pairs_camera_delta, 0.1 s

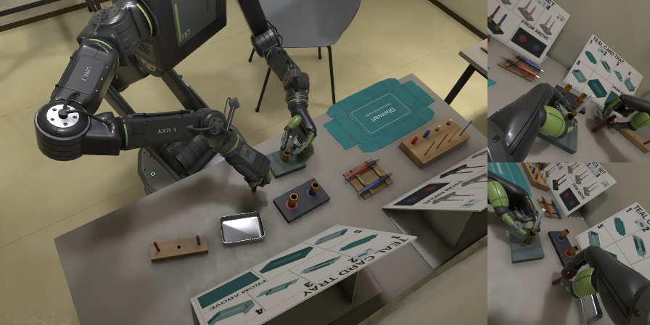R 30 42 961, 3 57 82, 93 29 -23, 4, tips 15 37 124, 24 55 126, 6 56 125, -10 43 56, -22 42 51. L 128 -37 1021, -57 80 -16, -80 -51 31, 6, tips 15 -31 124, 15 -62 125, 6 -43 74, -10 -40 66, -21 -39 59. Base. Camera 1640, 3 -54 -84

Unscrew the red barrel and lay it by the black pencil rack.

R: position x=+0 y=+1 z=+2 rotation rx=+0.0 ry=+0.4 rz=-0.3 grip=-4 thumb thumb_x=+1 thumb_y=+10 thumb_z=-3 index index_x=-2 index_y=-6 index_z=-3 middle middle_x=+0 middle_y=-4 middle_z=-2 ring ring_x=-1 ring_y=+0 ring_z=+0 little little_x=+1 little_y=-1 little_z=+0 | L: rotation rx=-0.1 ry=+0.0 rz=+0.0 grip=+1 thumb thumb_x=+0 thumb_y=+0 thumb_z=+0 index index_x=+0 index_y=+0 index_z=+0 middle middle_x=+0 middle_y=+0 middle_z=+0 ring ring_x=+0 ring_y=+0 ring_z=+0 little little_x=+0 little_y=+0 little_z=-1 | base forward=+0 left=+0 turn_left=+0.0
